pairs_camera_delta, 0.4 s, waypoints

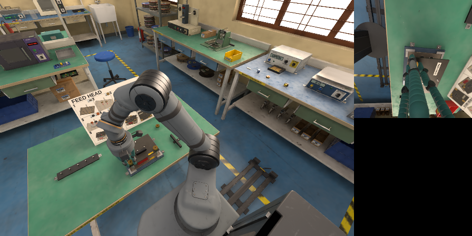R -235 222 724, 0 69 72, -100 -6 6, 26. Base. Camera 759, 0 -69 -72

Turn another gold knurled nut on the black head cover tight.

position x=-1 y=+0 z=+0 rotation rx=+0.0 ry=+38.4 rz=+40.2 grip=-9 | base forward=+0 left=+0 turn_left=+0.0
